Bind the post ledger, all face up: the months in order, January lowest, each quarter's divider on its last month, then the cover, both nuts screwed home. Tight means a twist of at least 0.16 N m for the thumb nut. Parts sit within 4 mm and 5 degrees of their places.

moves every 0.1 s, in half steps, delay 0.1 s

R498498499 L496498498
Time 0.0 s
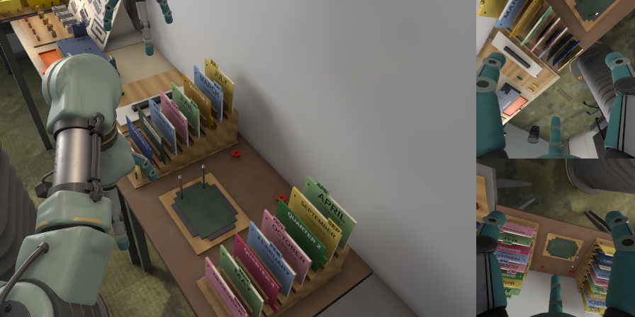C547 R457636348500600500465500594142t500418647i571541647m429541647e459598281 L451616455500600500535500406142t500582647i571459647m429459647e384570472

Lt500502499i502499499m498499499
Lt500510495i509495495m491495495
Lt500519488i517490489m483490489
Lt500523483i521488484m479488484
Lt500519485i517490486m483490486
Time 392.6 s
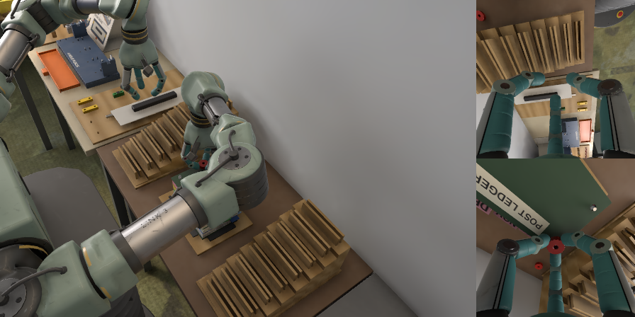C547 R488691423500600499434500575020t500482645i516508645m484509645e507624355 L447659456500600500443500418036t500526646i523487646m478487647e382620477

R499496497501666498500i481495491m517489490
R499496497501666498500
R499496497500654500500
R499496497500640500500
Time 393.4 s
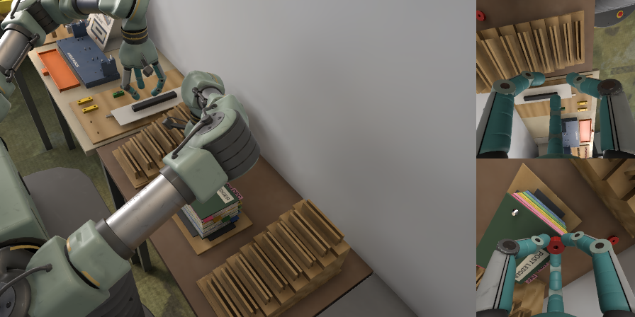C547 R488691422500600500574500568020t500483645i516508645m485509646e501608357 L447659456500600500443500418036t500526646i523487646m478487647e383620477

R501496498501618498500t500510495i484498492m513488491e499502502
R501496498500618500500t500512494i480498491m514485490e501506503
R501496498500620500500i479499490m514482489e498502504
R500496496500620500500i480500491m512481489
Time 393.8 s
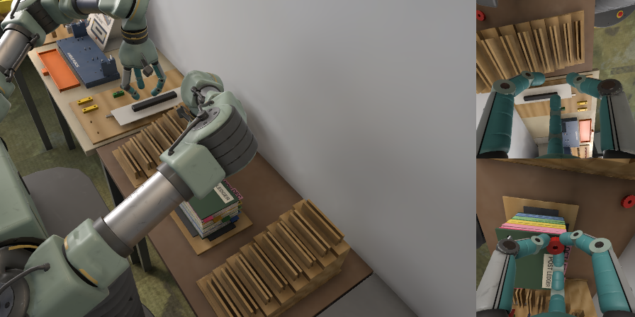C547 R488691423500600500599500513019t500483645i515506645m487514645e499606357 L447659456500600500443500418036t500526646i523487646m478487647e383620477

R500496496500620500500t500513493i482500492m511479489
R498496495501616498500i481501492m509477489
R498496495500588500500i481502492m508475490
R498496495500554500500
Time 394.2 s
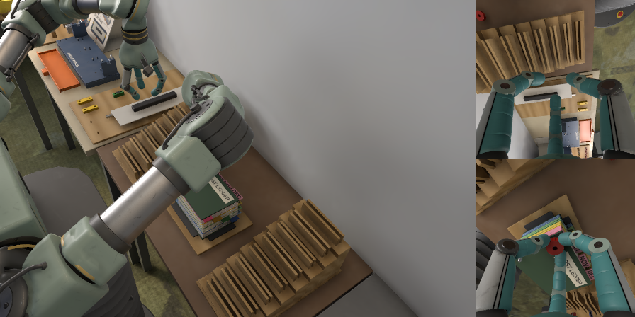C547 R488691423500600500589500454018t500482645i514504644m489515645e497603358 L447659456500600500443500418036t500526646i523487646m478487647e383619477

Ri485503494m507473489
R496496496500510500500t501516493i488499495m506474490
hold
hold
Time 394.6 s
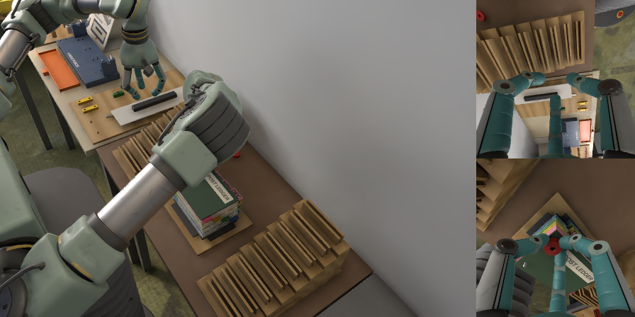C547 R489691423500600500580500440017t500481646i511508644m491514644e496601359 L447659456500600500443500418036t500526646i523487646m478487647e383619477

hold
Rt500513493i492499496m505479492
R494494495t500505498i497500499m502492498
R494492495t500499500i501500500m499500500
R494486495t500498500i501501500m498501500 L501496498
R498472490500498500500t500497500i502502500m496500500 L515496501501506498500
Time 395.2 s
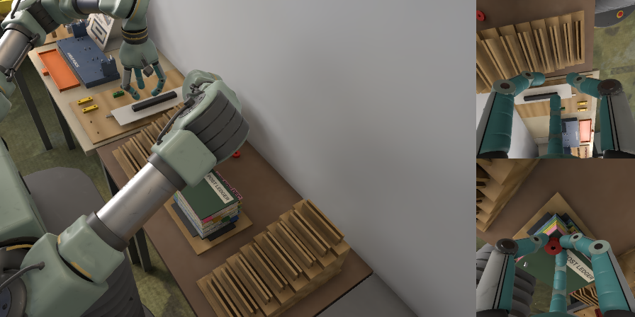C547 R489690423500600500579500439021t500480646i513508645m490517645e495601359 L447659456500600500443500418036t500526646i523487646m478487647e382619477

R504454478500492500500t500496500i502502499m496500500 L539494506504512497500
R520440450500484500500t500497500m497501500 L579494517505522494500
R539432417500474500500t500498500i504502500m495500500 L615496524509532491500e600528483
R557434381500462500500t500499500i505502502m494498501 L647502528512540490500e625540473
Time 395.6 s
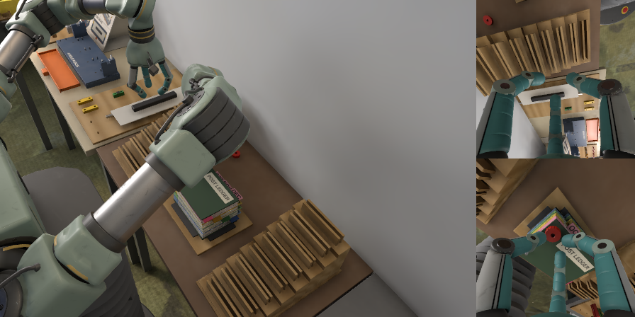C547 R489685421501600500581500442027t500476646i515510644m487517645e496597356 L451659458501600501439501421036t500526646i523487646m478487647e386620477

R569440356500454500500t500499500i505502502m493497501 L663510527514546489500e647554461
R575444341500448500500i504502502 L669522524515552492500e653562449
R576446334499446502500m497498501 L668536517515556496500e655562434
R576446333499446502500m498499501 L662556507514558503500e656560419
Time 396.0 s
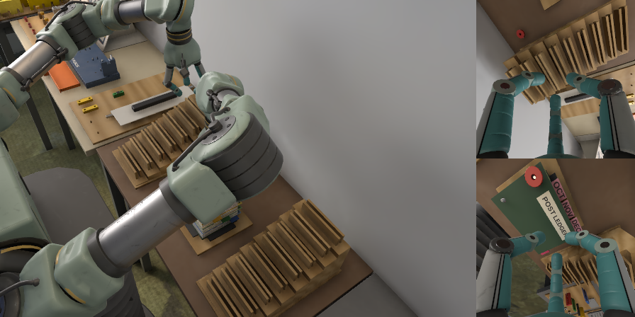C547 R500675399501600501593500463034t500475646i521513646m479514646e505591335 L478660463507600506421510439036t500526646i523487646m478487647e406626472

R576448333499446502500 L652578495513560509500e655566403
R576448333500446500500i501500500 L634602482510562516500e646574390
R576448333498446499500 L614622469509562522500e635582377
R574450338498446499500 L582642465506554523500e610584387
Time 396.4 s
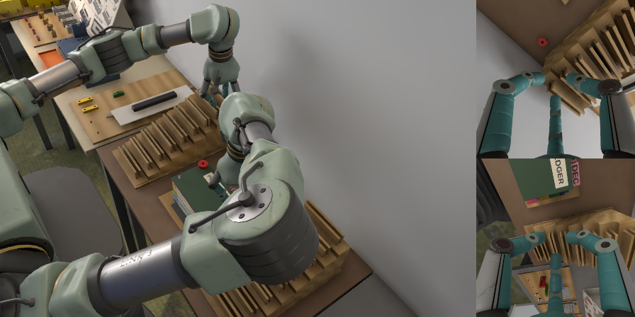C547 R510668377500600501599500487035t500475646i522513646m478513647e513591308 L499670463506599509408509463036t500526646i523487646m478487647e429634459

R569452347498450499500 L555650465505544522500
R556458374497458501500 L528648476504530515500
R542468407497468501500 L510636485
R523480444 L498606495
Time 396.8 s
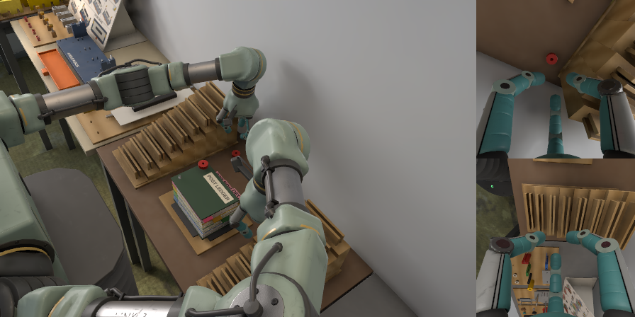C547 R522661351500600502599500516035t500475646i522513646m478513647e514596282 L510694458495599511401497489036t500526646i523487646m478487647e443646444

L496576500
R503494490498496499500 L496542500
hold
hold
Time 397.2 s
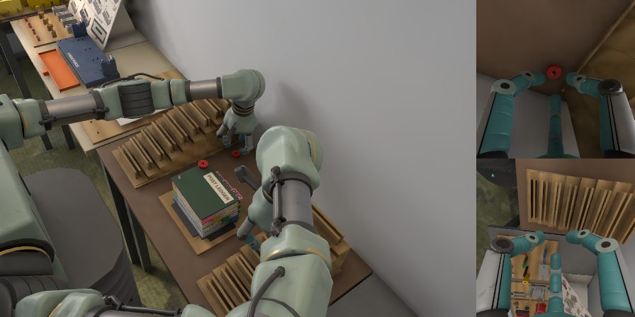C547 R525659346499600500598500522035t500475646i522513646m478513647e513597276 L511707458495599512401496491036t500526646i523487646m478487647e443654441

hold
hold
hold
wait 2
R495496502 L493498501
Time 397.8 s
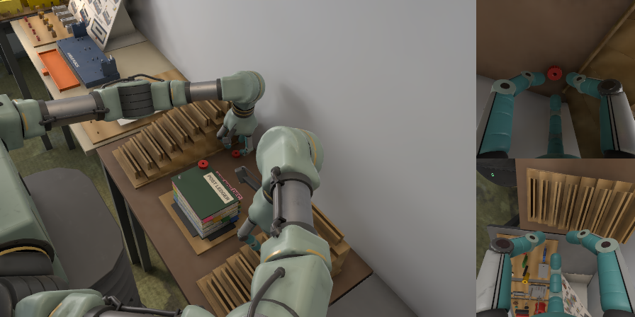C547 R525659346500600500597500522035t500475646i522513646m478513647e513597276 L511707458495599512400497491036t500526646i523487646m478487647e443655441

R494496504 L490496502
hold
hold
hold
R497498501
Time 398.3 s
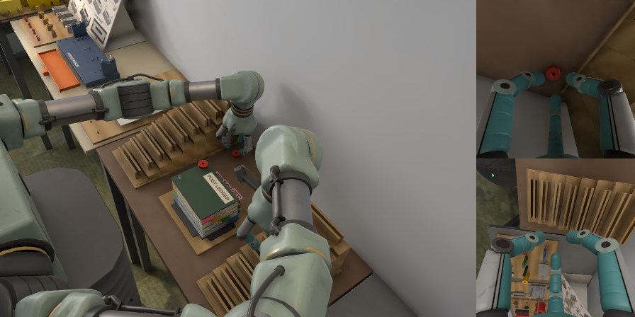C547 R524659346500600500597500522035t500475646i522513646m478513647e513597276 L510707458496599512400497491036t500526646i523487646m478487647e443655442

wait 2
L496504498
L497512496
L496524494498500499500
L496530494
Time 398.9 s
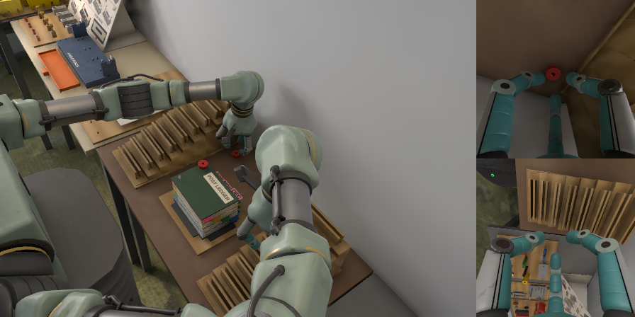C547 R524659346500600500597500522035t500475646i522513646m478513647e513597277 L510708458495599512400497491036t500526646i523487646m478487647e443656442

L496532494
L496530496
L496524498
L496518498
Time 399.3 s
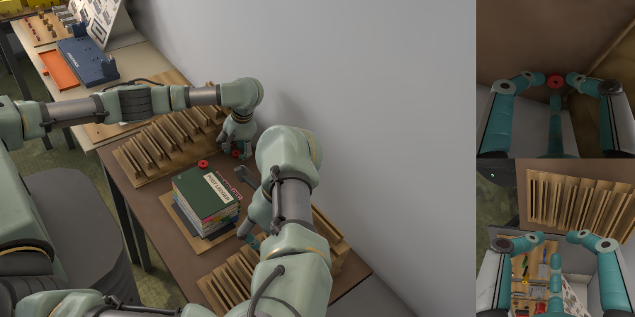C547 R524659346500600500597500522035t500475646i522513646m478513647e513597277 L510712457496599511400497491036t500526646i523487646m478487647e443658441

L496512500
hold
hold
hold
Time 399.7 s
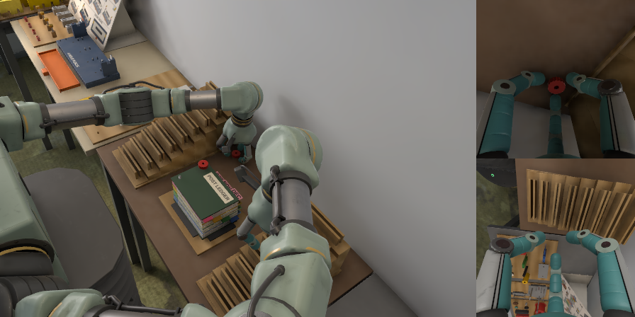C547 R524659346500600500597500522035t500475646i522513646m478513647e513597277 L510715457496599511400497491036t500526646i523487646m478487647e443660440

L494500499500498500500t500496500i497502500m504503499
L494500499500496500500t500489500i490506500m511507499
L494500499500494500500t500489500
L496498500500492500500i491505500m506503500
L496498500500492500500t500497498i496502498m505503497
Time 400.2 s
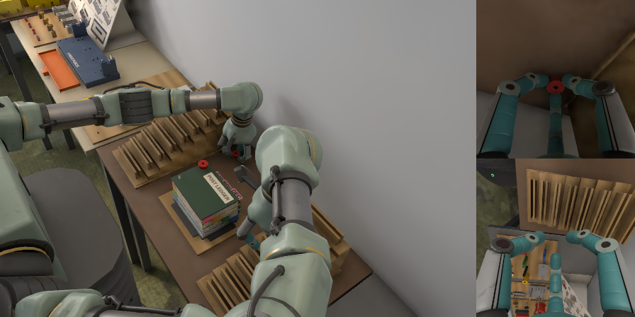C547 R524659346500600500597500522035t500475646i522513646m478513647e513597277 L510715457496599511401497489022t500519647i517490647m484491647e443660440

L496500500500492500500t500492494i490506493m512507492
L496500500500492500500t500488493i485508490m516509489
L496498498501492498500t500490495i487507493m512507493
L495488497t500492497i490505496m509505496
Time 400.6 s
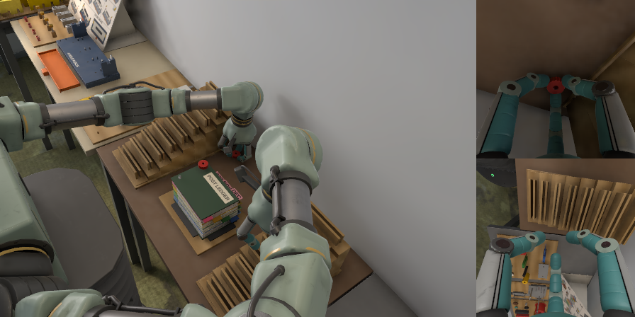C547 R524659346500600500597500522035t500475646i522513646m478513647e513597277 L510716457495599511401497485020t500518646i516491646m485492646e443659440

L495474497
L493444496500502500500i490505495
L491410496500504500500
L486370493500508500500
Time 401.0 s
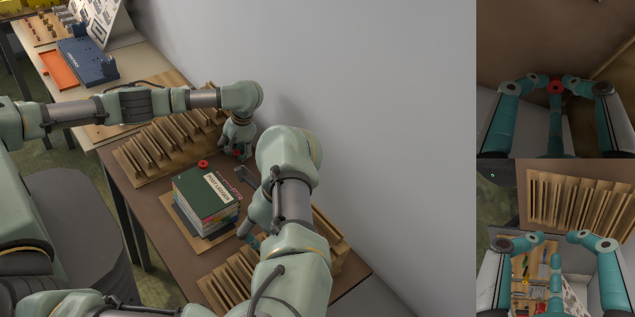C547 R524659346500600500597500522035t500475646i522513646m478513647e513597277 L510714457495599511402497483021t500518646i517491646m485491646e443659441

L481342488
L479334474500498496500i489506494m511506494
L478340454501480489500t500491495i488507493m512507493e484406532
Re504504506 L470370416498450481500t500489495i486508492m514508492e469402545
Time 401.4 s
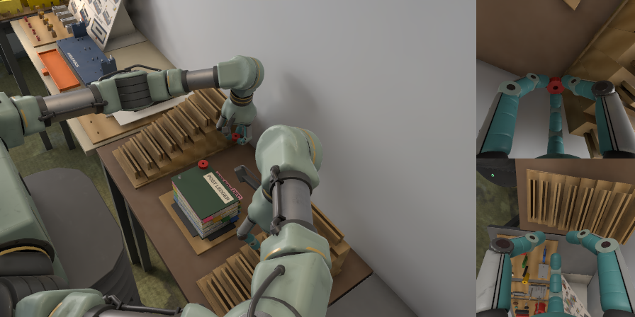C547 R524659346500600500597500522035t500475646i522513646m478513647e513597277 L509693456496599511401498486020t500518646i516491646m485491646e442649445

L456404382495418475500
L429446355489396477500i486508492
L400480346482386482500
L373504352479386492500e444446546
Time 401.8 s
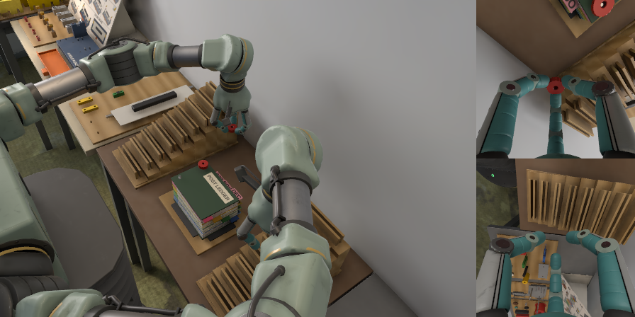C547 R524659346500600500597500522035t500475646i522513646m478513647e513597277 L504676441505599511411509455020t500518646i516491646m485492646e436635453

L357520364480390499500
L359528388482394505500
L374534413485400508500e462444519
L408532443487414507500e471444510
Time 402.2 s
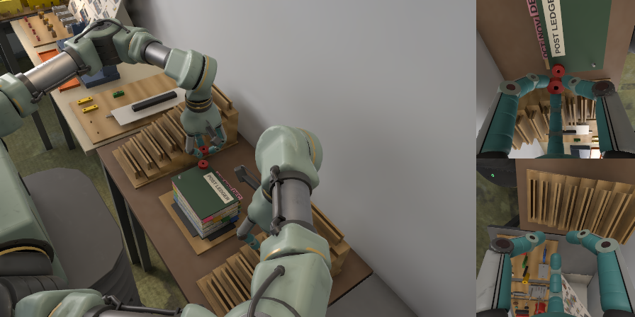C547 R524659346500600500597500522035t500475646i522513646m478513647e513597277 L486677420504600505450506413020t500518646i516491645m485492646e427626459

L443526467491432504500e479448503
L471518486495456502500e490464497
Lt500491496i488507494m511506494e494482499
Lt500493497i491506496m509505496
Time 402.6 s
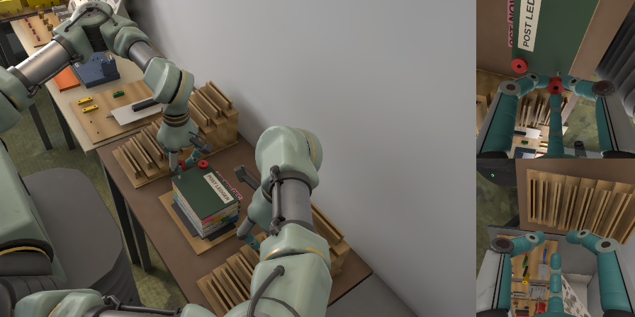C547 R524659346500600500597500522035t500475646i522513646m478513647e513598277 L474681413501600501485501401020t500518646i516491645m485492646e423617460

hold
hold
L496496498499500502500i490506495
hold
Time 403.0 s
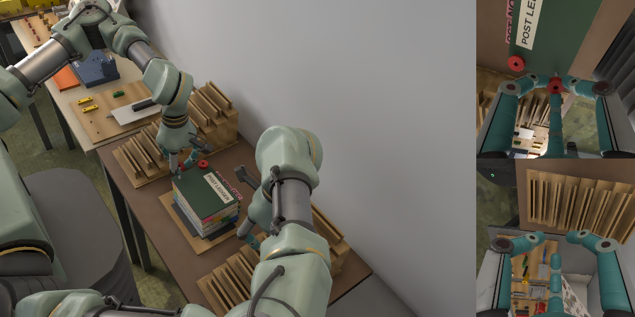C547 R524659346500600500597500522035t500475646i522513646m478513647e513598277 L474682412500600500492500400021t500518646i517491646m485491646e422616460

hold
L497498501500500500500
L497498501
hold
L497502501
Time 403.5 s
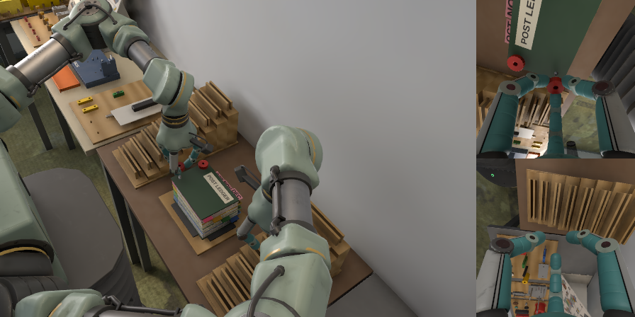C547 R524659346500600500597500522035t500475646i522513646m478513647e513598277 L474682412500600500492500400021t500518646i517491646m485491646e423616460

L497506501496500503500
L497516501492500507500e504510500
L497524501490500511500e507514499
L497528501490500511500e507514499
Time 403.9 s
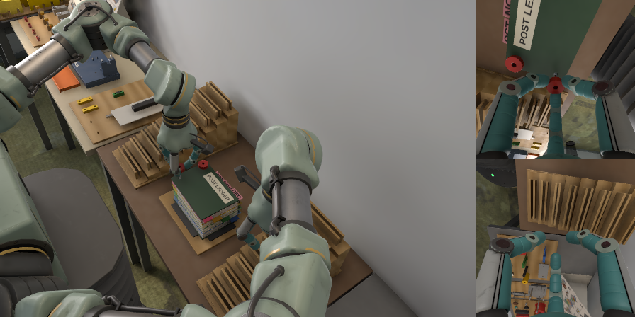C547 R524659346500600500597500522035t500475646i522513646m478513647e513598277 L474683412498600499492499400021t500518646i517491646m485491646e423617460

L497528501e507516499
L497522501
L497518501
L497512501
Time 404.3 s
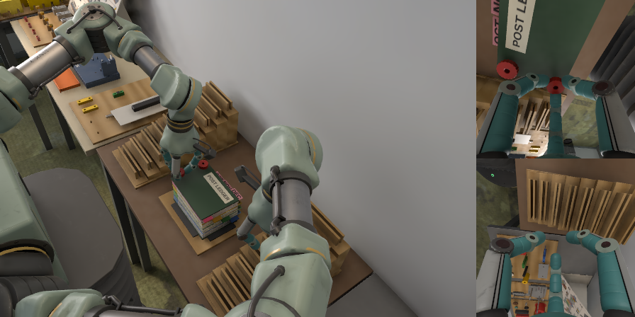C547 R524659346500600500597500522035t500475646i522513646m478513647e513598277 L473688412494600495492494400021t500518646i517491646m485491646e424618460

L497510501
hold
hold
L497502501500526500500t500491496i488506494m510506495
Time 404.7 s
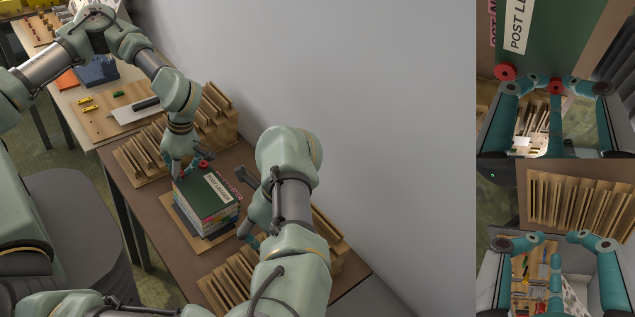C547 R524659346500600500597500522035t500475646i522513646m478513647e513598277 L473689412494600495492494400020t500519646i516491646m485492646e424620460

L497502501500572500500t500490496i487507493m512507494
L497502501500618500500t500488495i485508492m514507493e517546497
L497502501500648500500
L497502501500662500500i486509492e521560495
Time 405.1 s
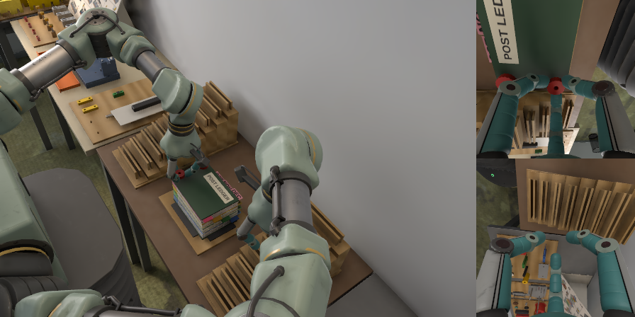C547 R524659346500600500597500522035t500475646i522513646m478513647e513598277 L474689412492600497458494409020t500518646i516491645m484492646e425622460

L497502501500668500500
L497502501500670500500e516564495
L497502501500670500500e513572495
L497502501502668501500
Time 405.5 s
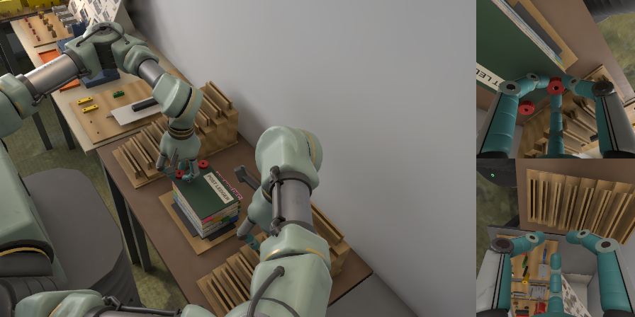C547 R524659346500600500597500522035t500475646i522513646m478513647e513598277 L474690412493600504404494473020t500518646i516491645m485492646e427630460

L497502501502668501500e506578496
L497502501502668501500
L497502501500668500500e496586498
L497502501500668500500
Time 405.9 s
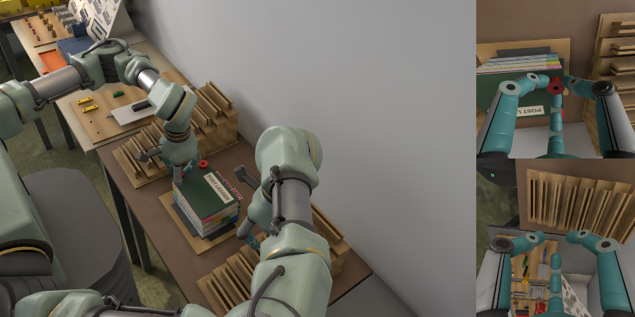C547 R524659346500600500597500522035t500475646i522513646m478513647e513597277 L474690412498600508417494556020t500518646i516491645m485492646e428640459

L497502501500668500500e491590496
L497502501501666498500
L497502501501662498500
L499502502501658498500
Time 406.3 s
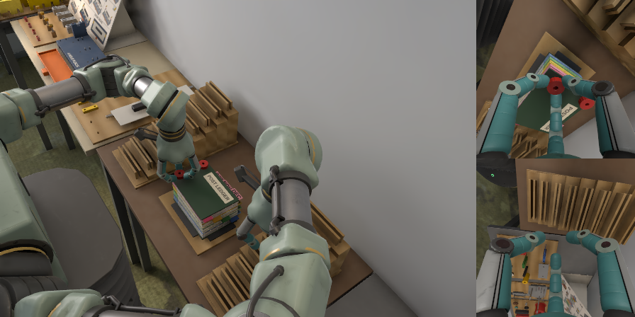C547 R524659346500600500597500522035t500475646i522513646m478513647e513598277 L474690412504600506478495597020t500518646i516491645m485492646e427652459

L499502502503656499500
L499502502503654499500e489546495
L497502501501654498500e491532496
L497500501500654500500e491522500
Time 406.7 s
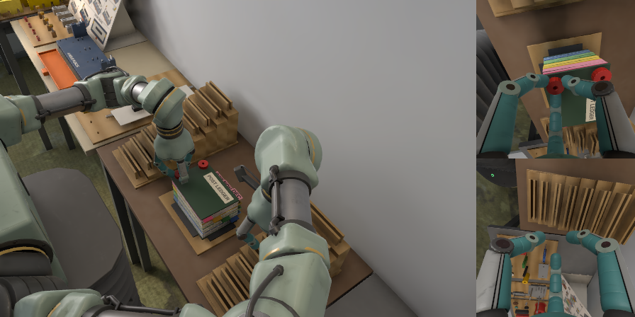C547 R524659347500600500597500522035t500475646i522513646m478513647e513598277 L474690412508600501564494577020t500518646i517491645m485492645e426661458

L497502501500654500500e494516499
L497502501500654500500e496510500
L497502501501654498500e496500503
L497502501501654498500e498492504
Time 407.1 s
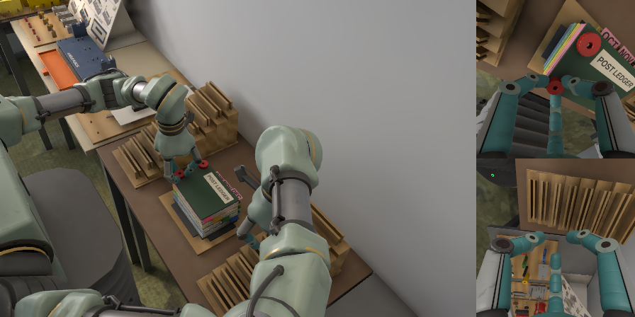C547 R524659347500600500597500522035t500475646i522513646m478513647e513598277 L474690412506600495600494508020t500518646i516491645m485492645e425663458

L499502502500654500500e500488504
L499502502500656500500e506480501
L499502502500658500500e505478503
L497502501500660500500
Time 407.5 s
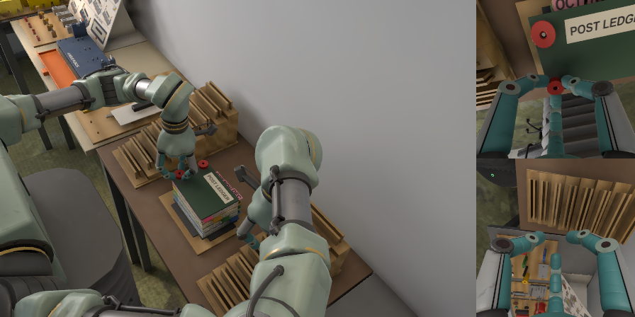C547 R524659346500600500597500522035t500475646i522513646m478513647e513598277 L473690412500600492575494434020t500518646i516491645m485492646e425660459

L497502501500660500500
L497502501500662500500i486510492m514506493e520504483
L497502501500648500500
L497502501500606500500
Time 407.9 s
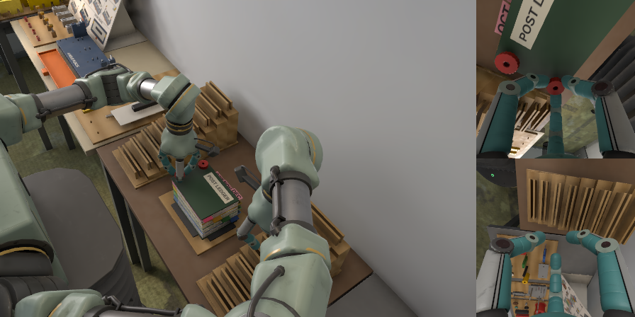C547 R524659346500600500597500522035t500475646i522513646m478513647e513598277 L473690412495600494502494400020t500518646i516491645m485492646e427658458

hold
L497502501500526500500
hold
hold
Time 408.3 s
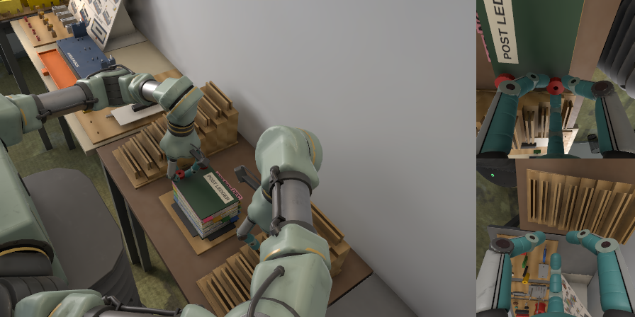C547 R524659346500600500597500522035t500475646i522513646m478513647e513598277 L474690412493600497468494406020t500518646i517491645m485492645e428658456

hold
L497502501499498502500t500493496i490506495m509504496
L497502501499496502500t500498499i498501499m502501499
L497502501500492500500t500501500i501500500m499500500
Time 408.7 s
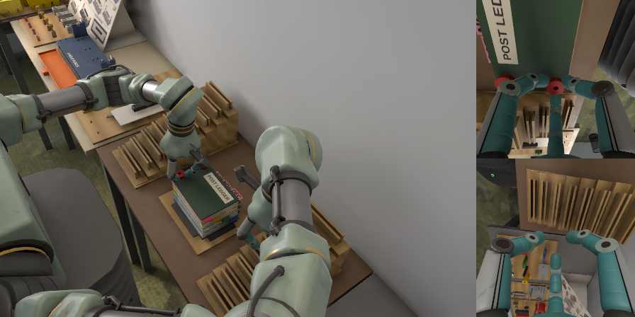C547 R524659346500600500597500522035t500475646i522513646m478513647e513598277 L474690412493600497467494406020t500518646i517491645m485491645e428658456

L497500501500486500500t500502500i502499500m498499500
L496500500502450496500t500503500i503499500m497498500
L496498500502408496500
L496496500505368494500t500502500
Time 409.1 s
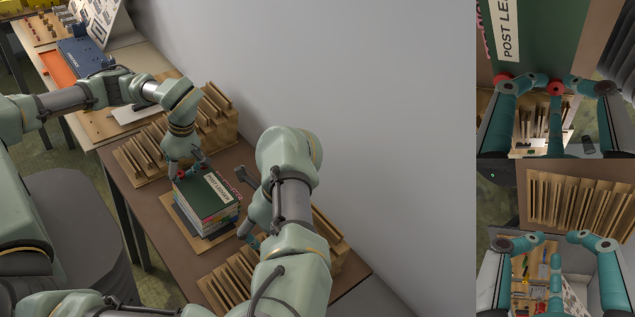C547 R524659346500600500597500522035t500475646i522513646m478513647e513598277 L474690412493600496479495402026t500521646i519490645m482490646e428658457

L498496499507346495500t500502500m498499500
L498496499509336496500i501499501m498499501
L498496499508332497500t500502501e492444516
L498496499507332499500i501498501
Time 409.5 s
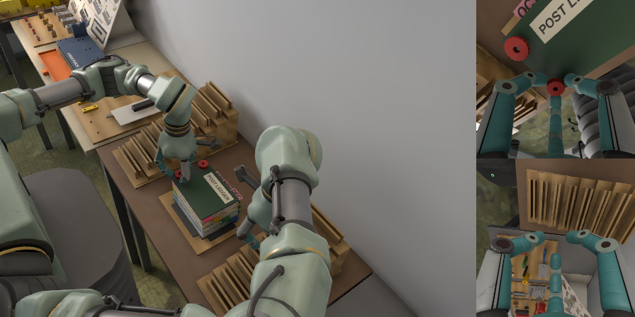C547 R524659346500600500597500522035t500475646i522513646m478513647e513598277 L474690412499600497554498416030t500523646i521489646m480489646e426652460

L497498501506332501500m499499500
L499498502504332500500
L499498502502330501500
L497496501500330500500
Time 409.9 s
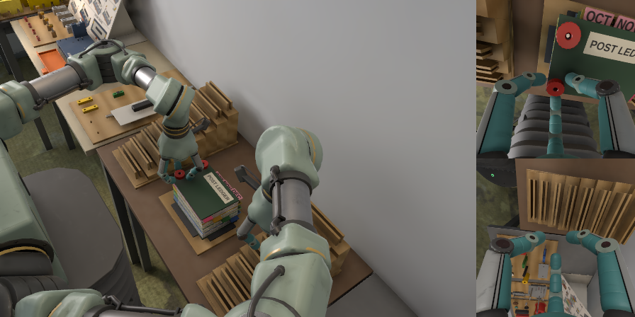C547 R524659346500600500597500522035t500475646i522513646m478513647e513598277 L474690412500600500599500488033t500524647i521488646m479488646e425642462

L497496501500330500500e495438502
L497496501500330500500
L497498501500330500500
L497498501500332500500e498452495
